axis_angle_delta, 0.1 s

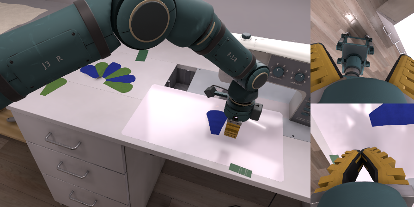R 67 -808 65, 0 0 -100, 67 -75 0, 0. L 551 -15 312, 0 0 -100, 0 -100 0, 87. Camera -294 -395 587, 69 -32 -65, -41 -91 1

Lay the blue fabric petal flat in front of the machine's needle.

right position: -3.3 1.0 0.1; rotation: 0.02 0.57 -0.82 0.3
left position: 0.0 0.0 0.0; gripper: 8.7
